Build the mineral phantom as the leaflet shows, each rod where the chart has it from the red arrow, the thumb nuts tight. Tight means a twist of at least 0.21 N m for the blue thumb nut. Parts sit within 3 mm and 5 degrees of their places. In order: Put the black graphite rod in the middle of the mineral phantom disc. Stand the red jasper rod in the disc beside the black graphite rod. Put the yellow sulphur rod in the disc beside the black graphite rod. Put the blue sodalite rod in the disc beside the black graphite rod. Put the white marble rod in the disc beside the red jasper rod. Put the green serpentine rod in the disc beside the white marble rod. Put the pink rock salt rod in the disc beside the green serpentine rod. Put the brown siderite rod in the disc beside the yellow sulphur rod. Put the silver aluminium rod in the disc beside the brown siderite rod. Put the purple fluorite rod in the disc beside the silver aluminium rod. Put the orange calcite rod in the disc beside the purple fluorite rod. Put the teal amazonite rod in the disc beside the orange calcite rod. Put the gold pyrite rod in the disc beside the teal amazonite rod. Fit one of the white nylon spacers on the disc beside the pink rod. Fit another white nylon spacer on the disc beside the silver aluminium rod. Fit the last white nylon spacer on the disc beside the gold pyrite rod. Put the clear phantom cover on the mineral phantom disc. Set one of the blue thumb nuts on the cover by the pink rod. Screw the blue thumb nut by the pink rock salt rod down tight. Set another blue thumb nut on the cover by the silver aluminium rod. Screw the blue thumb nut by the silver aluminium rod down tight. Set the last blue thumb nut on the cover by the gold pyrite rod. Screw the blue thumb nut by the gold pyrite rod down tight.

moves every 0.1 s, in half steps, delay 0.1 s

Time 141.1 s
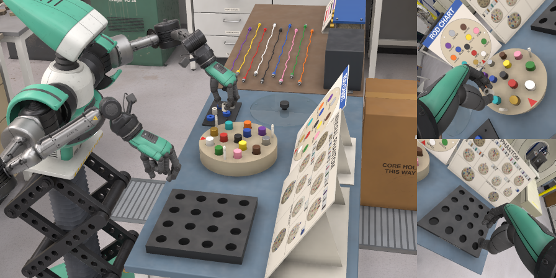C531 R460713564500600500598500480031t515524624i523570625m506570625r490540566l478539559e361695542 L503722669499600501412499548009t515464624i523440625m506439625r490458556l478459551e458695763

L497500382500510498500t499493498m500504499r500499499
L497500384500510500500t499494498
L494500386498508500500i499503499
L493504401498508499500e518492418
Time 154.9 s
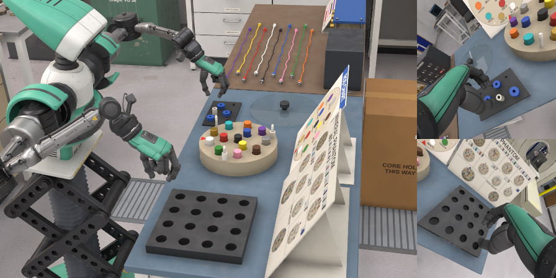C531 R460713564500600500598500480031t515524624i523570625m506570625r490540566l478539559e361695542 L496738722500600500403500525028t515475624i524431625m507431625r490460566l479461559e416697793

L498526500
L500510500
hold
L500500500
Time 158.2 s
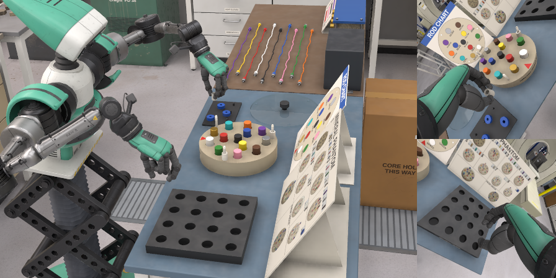C531 R460713564500600500598500480031t515524624i523570625m506570625r490540566l478539559e361695542 L496723692500600501426499568010t514467624i524441625m506441625r490458557l478459552e439696782

L502504438498532500500t501494498
L500516449498522500500t501493498i499503499m500503499
L500524463498514499500i499504499m500504499r500500499
L502526481
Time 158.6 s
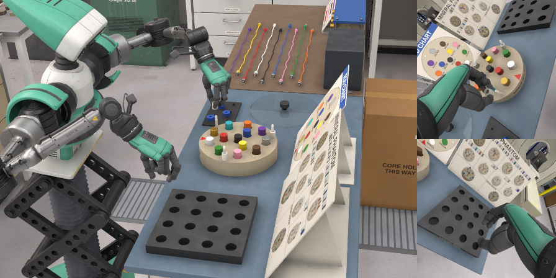C531 R460713564500600500598500480031t515524624i523570625m506570625r490540566l478539559e361695542 L496725680499600501441499581010t515466624i524441625m506441625r490458558l478459552e448697774

L501520494t500495499m500503499
Lt500496499i500503499r500500501
Lm500502499l501501501
Lt501496499i500502499r500501502
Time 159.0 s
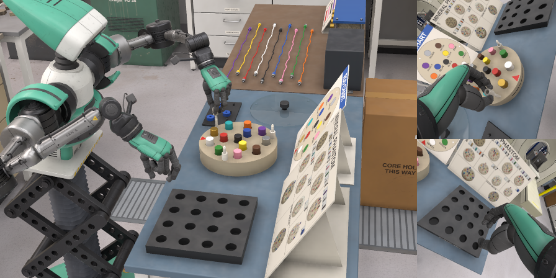C531 R460713564500600500598500480031t515524624i523570625m506570625r490540566l478539559e361695542 L496728678500600500443500582010t514467624i524442625m506441625r490458558l478459552e449699773

L500500500l501501502
Lr500500502
L502502500
L504504499
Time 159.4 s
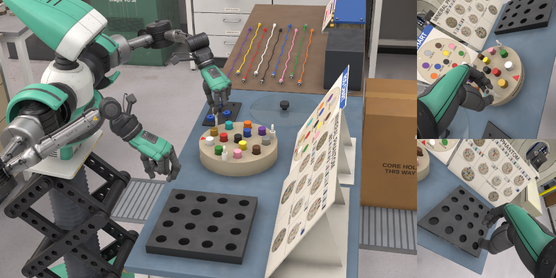C531 R460713564500600500598500480031t515524624i523570625m506570625r490540566l478539559e361695542 L496729678500600500443500582010t515467624i524441625m506441625r490458560l479460554e449699773

L504506499
L502508500
L498512500
L499518502
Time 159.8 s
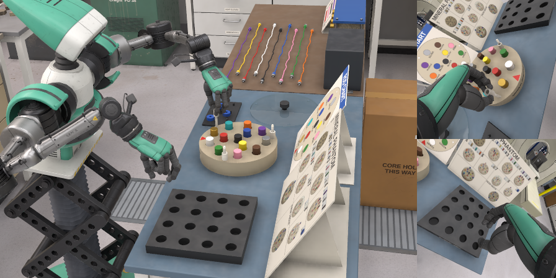C531 R460713564500600500598500480031t515524624i523570625m506570625r490540566l478539559e361695542 L497730678500600500443500582010t515467624i524441625m506441625r490458560l479460555e449699773

L499532502
L499546502t500497500m500501500
L498548499t500499500i500501500
L498542499t500501500i500499500m500499500
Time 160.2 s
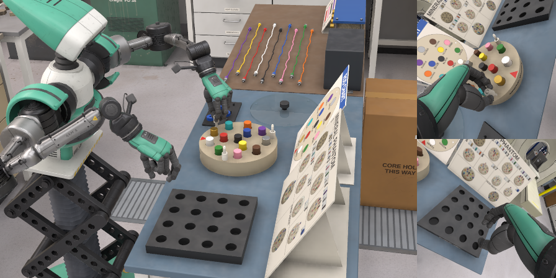C531 R460713564500600500598500480031t515524624i523570625m506570625r490540566l478539559e361695542 L497737678500600500443500582011t515467625i524441625m506441625r490458560l479460555e448701774

L498524499i500498500m500499500
L500510500t500502500i500498500m500498500
L500500500t500503500i500497500m500497500
Lt500505500i500494500m500494500r500500501l500500501
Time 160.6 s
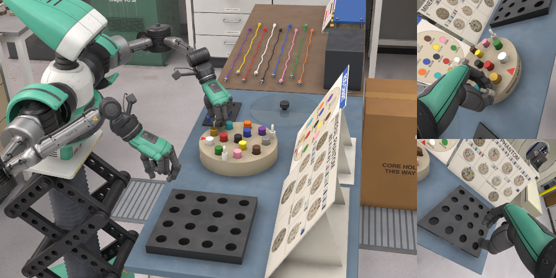C531 R460713564500600500598500480031t515524624i523570625m506570625r490540566l478539559e361695542 L497742678500600500443500582014t515468625i524439625m506439625r490458560l479460555e448703774

Lr500500502l500500502
Ll500501504
Lr500500502l500501503
L500490500i499499500r500500502
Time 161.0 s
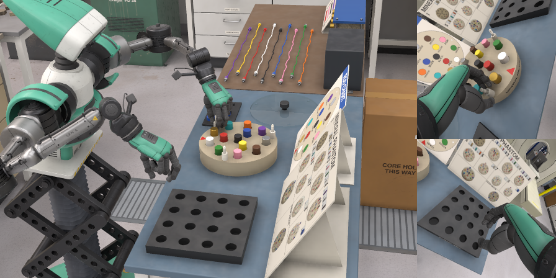C531 R460713564500600500598500480031t515524624i523570625m506570625r490540566l478539559e361695542 L497742678500600500443500582024t514473624i524434625m506434625r490458562l479461557e448703774

L500476500r500500502l500500501e503486497
L505450503
L510424508r500501501
L520420516500496500500t501501500i500499500m500498500r500501501l501500501
